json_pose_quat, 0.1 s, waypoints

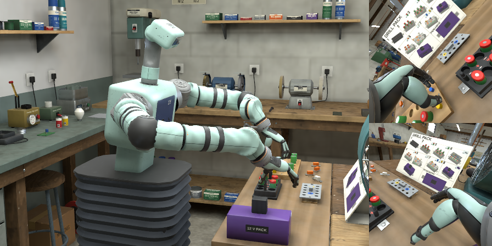R 559 -234 98, -9 50 -86, 99 17 0, 81, tips 13 -10 103, 18 89 104, 3 90 105. L 509 96 86, 0 1 -100, -100 0 0, 31, tips 12 -18 104, 18 -61 106, 3 -62 105. Base. Camera 727 -1658 542, -31 93 -18, 95 31 0
{"right": {"position": [0.559, -0.234, 0.098], "rotation": [0.200, -0.621, -0.739, -0.169], "gripper": 0.081, "thumb": [0.013, -0.010, 0.103], "index": [0.018, 0.089, 0.104], "middle": [0.003, 0.090, 0.105]}, "left": {"position": [0.509, 0.096, 0.086], "rotation": [0.005, -0.706, 0.708, 0.001], "gripper": 0.031, "thumb": [0.012, -0.018, 0.104], "index": [0.018, -0.061, 0.106], "middle": [0.003, -0.062, 0.105]}, "base": [0.000, 0.000, 0.000]}

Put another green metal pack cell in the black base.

{"right": {"rotation": [0.197, -0.622, -0.739, -0.169]}, "left": {"position": [0.505, 0.141, 0.083], "rotation": [0.010, -0.705, 0.709, 0.012], "gripper": 0.035, "thumb": [0.012, -0.016, 0.104], "index": [0.018, -0.062, 0.106], "middle": [0.003, -0.063, 0.105]}}
